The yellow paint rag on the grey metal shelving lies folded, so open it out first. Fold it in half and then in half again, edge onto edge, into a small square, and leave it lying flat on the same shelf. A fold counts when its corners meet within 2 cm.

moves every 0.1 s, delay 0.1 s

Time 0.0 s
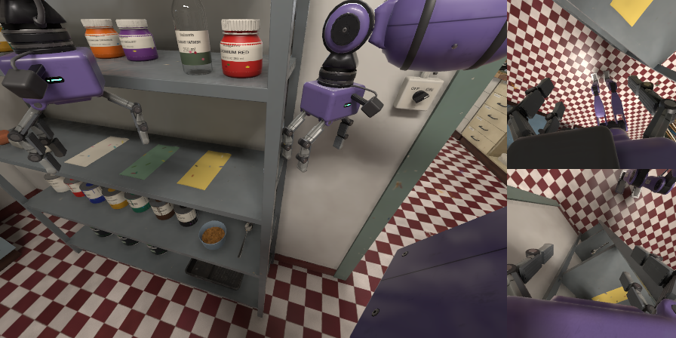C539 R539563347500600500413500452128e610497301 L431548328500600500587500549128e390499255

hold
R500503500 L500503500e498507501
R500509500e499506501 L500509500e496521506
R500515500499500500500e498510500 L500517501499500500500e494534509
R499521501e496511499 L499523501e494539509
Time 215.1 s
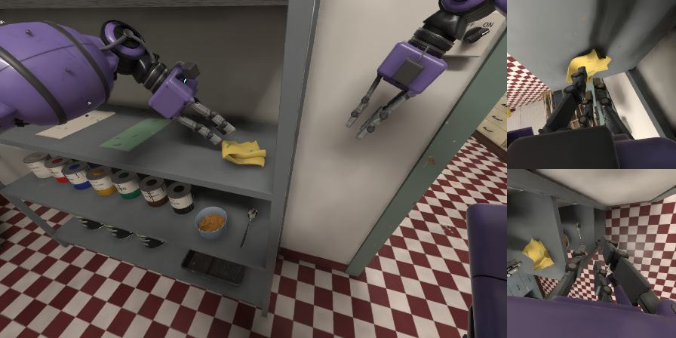C539 R566548359469594516577535447022e624497275 L481556364566575511502484599008e411523280

hold
hold
L501500500
Le501507502
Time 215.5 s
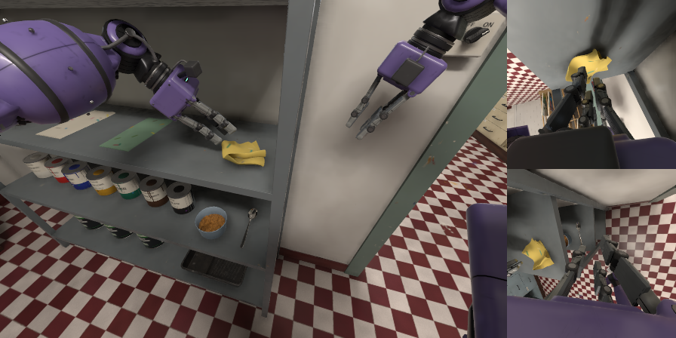C539 R566548359469594516577535447022e624497275 L481556364566575511501485599008e411523280

Le502517503
Le503520504
Le504519504
Le505522503
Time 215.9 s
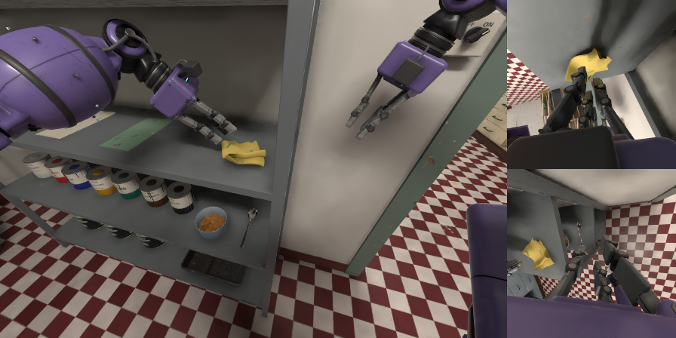C539 R566548359469594516577535447022e624497275 L481555364566575511501485599008e412530281

Le506521503
hold
hold
hold
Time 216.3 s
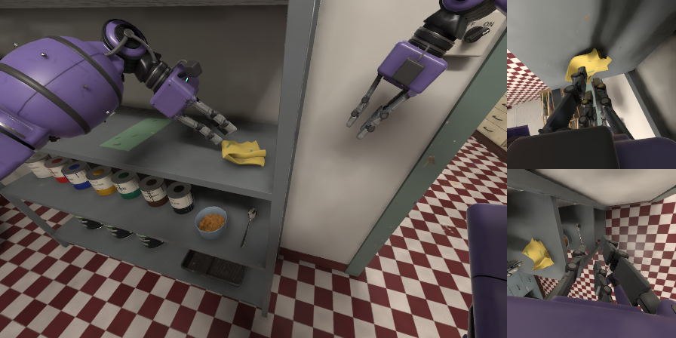C539 R566548359469594516577535447022e624497275 L481555364566574511501485599008e414536282

L503505501498498506500
L506510501495496511500
L509511500494495513500
L507512500495494514500
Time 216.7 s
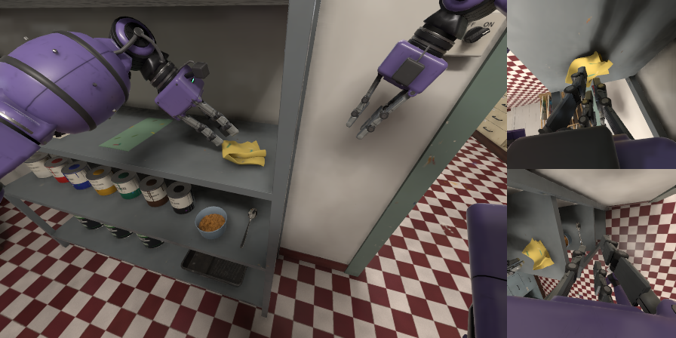C539 R566548359469594516577535447022e624497275 L483558364557582509499490599008e418532284

L507511500495495515500
L507510500495497515500
L506509501497498515500
L505509500498499516500
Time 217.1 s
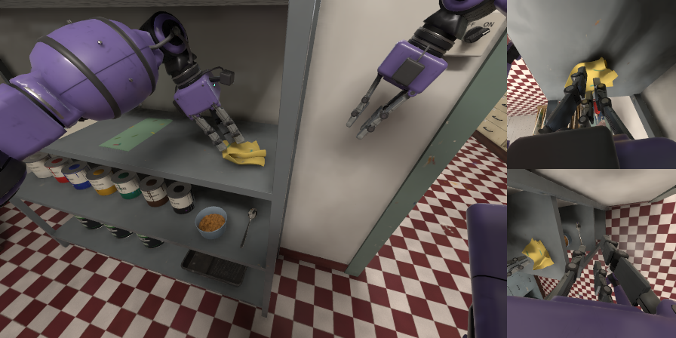C539 R566548359469594516577534447022e624497275 L486563364537593506494496600008e427526288

L504508500497499516500
L505507500497499515500
L504507501495500513500
L503507501493500511500
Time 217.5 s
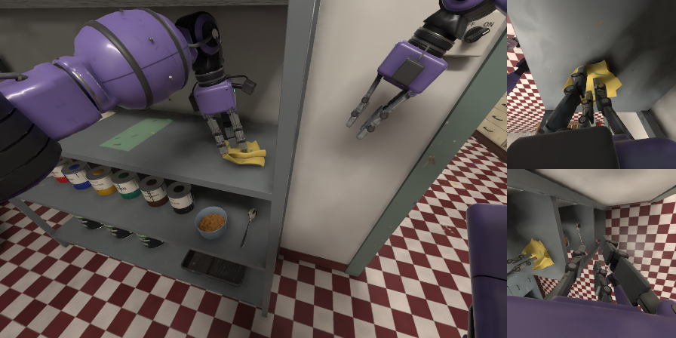C539 R566548359469594516577534447022e624497275 L488567365515599502493499600008e439521292

L503507501491500510500
L503506501491501509500
L502504501494501505500
L501502500498500502500
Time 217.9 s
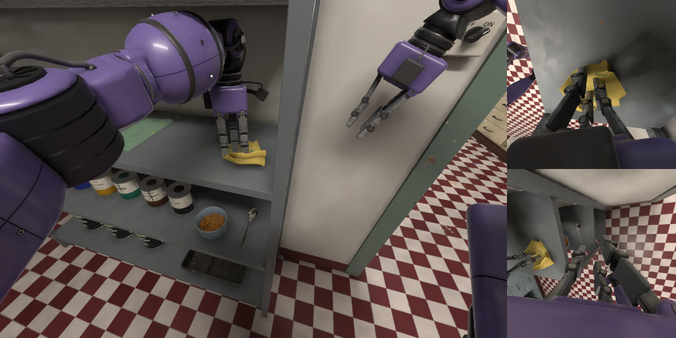C539 R565548359469594516577534447022e624497275 L489569365501599488493512599008e457519295

hold
hold
L500501500500500500505
hold
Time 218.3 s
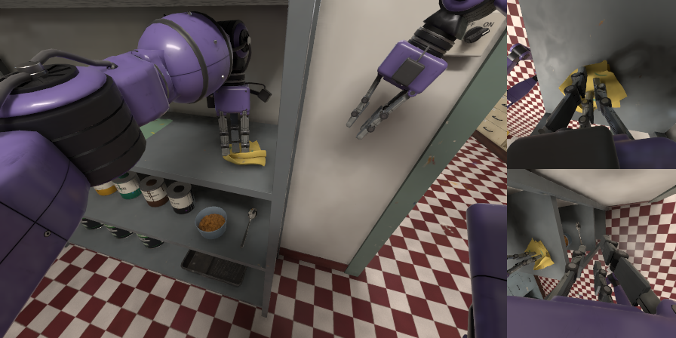C539 R566548359469594516577535447022e624497275 L489569365500599488493512599008e458519295

hold
hold
L500502501501500500508
L500502500502500500500
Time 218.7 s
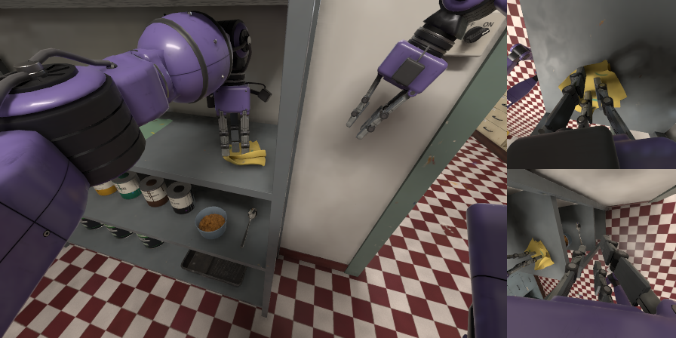C539 R566548359469594516577535447022e624497275 L489569365500599488493512599015e457519295

L500502497503500499509
L500501495503500499500
L500501495502500500509
L500501495501500500500
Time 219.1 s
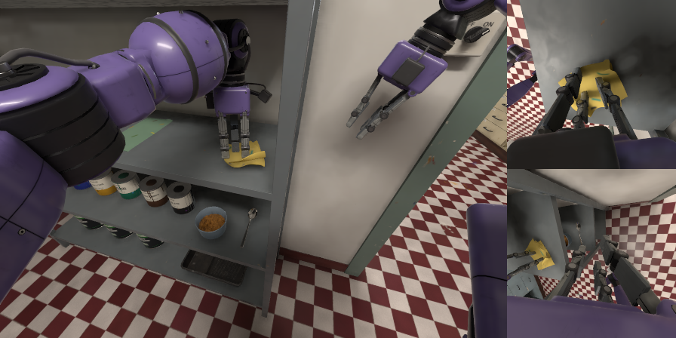C539 R566548359469594516577535447022e624497275 L489569364500600493493507599030e450519294

L500502495501500500509
L500501495501500499500
L500501495501500499509
L500502495
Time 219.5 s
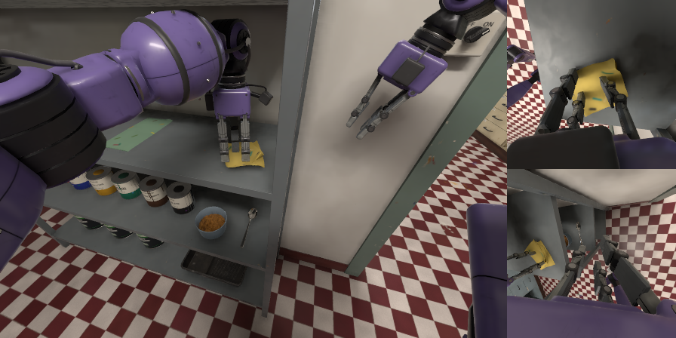C539 R566548359469594516577535447022e624497275 L489569361500600495493505600046e445519293

L500502496500500500500
L501502496500500500500
L501502495
hold
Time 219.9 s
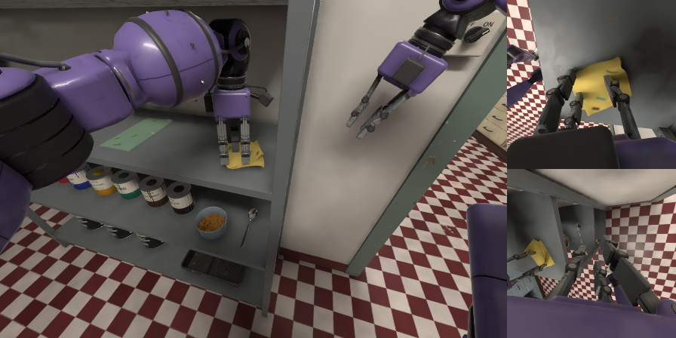C539 R566548359469594516577535447022e624497275 L489569359500600496493504600053e442519293

hold
hold
L500496500506500498490
L500491501511500496490
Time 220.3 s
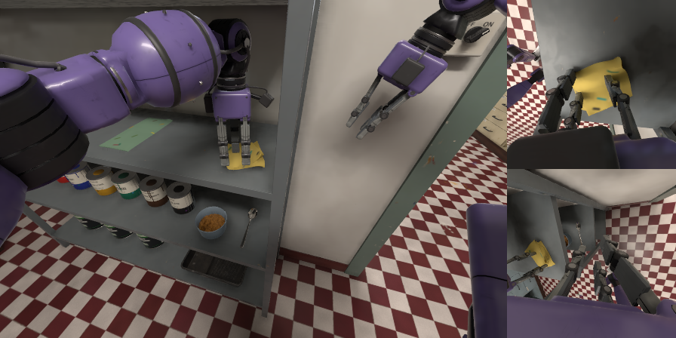C539 R566548359469594516577535447022e624497275 L489569359500600497493503600052e439519292

L500491505510500495490
L502495508506500495500
L507499509504500496460
L511500508502500498467
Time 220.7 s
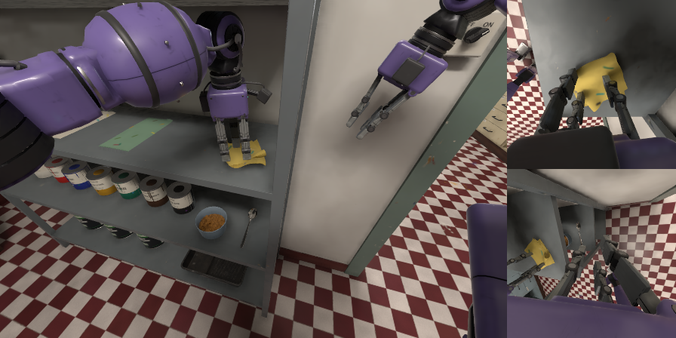C539 R566548359469594516577535447022e624497275 L490566361507599510492490599040e434519290

L516501505499500501500
L518502503498500502500
L512501502
hold
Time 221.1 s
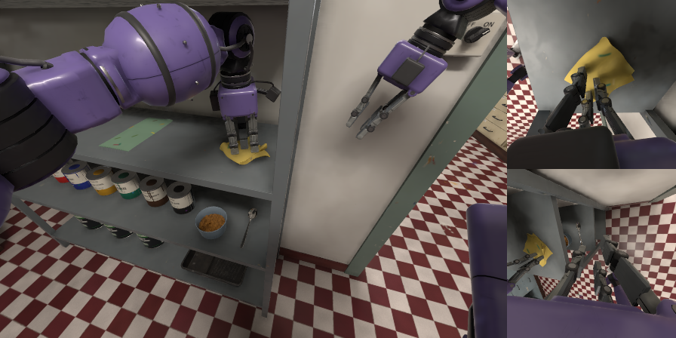C539 R565548359469594516577535447022e624497275 L497566363506599509492491599009e441519292

L499500500500500500500
hold
hold
L498497499503504495500
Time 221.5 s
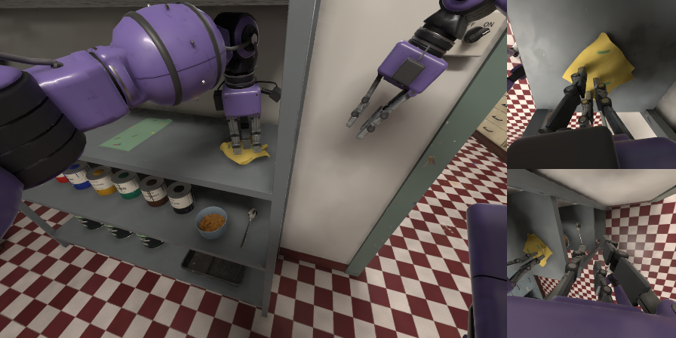C539 R566548359469594516577535447022e624497275 L497566364506599509492491599009e442519292

L494494497506507489500
L491492496507507487500
L492491497508508487500
L494492497508510489500
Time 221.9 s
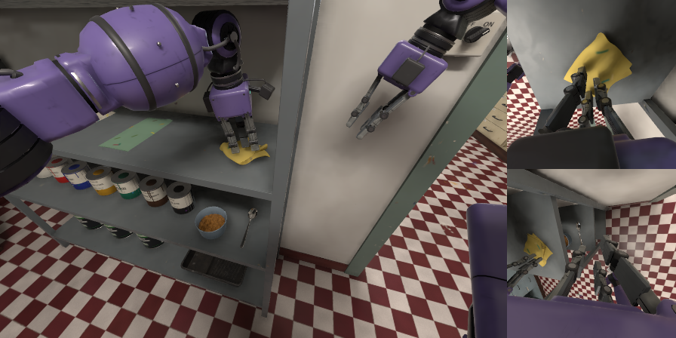C539 R566548359469594516577535447022e624497275 L495564362522596517500483599009e427523288

L494494497508512492500
L495496498509514495500
L496496498509515497500
L496496498509515498500
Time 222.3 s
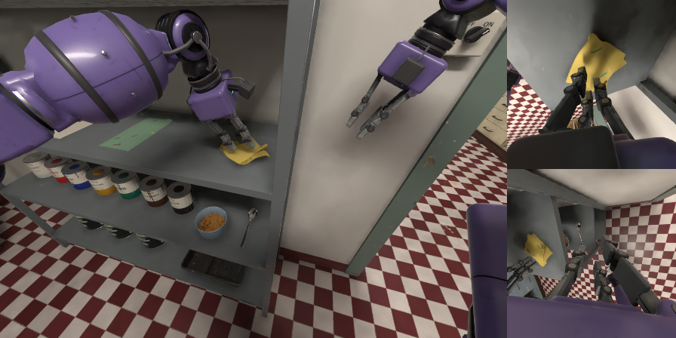C539 R566548359469594516577535447022e624497275 L492561361536590524516469594009e417528284

L496497499509515498500
L496497498509515498500
L495497498509515499500
L496497499509515499500
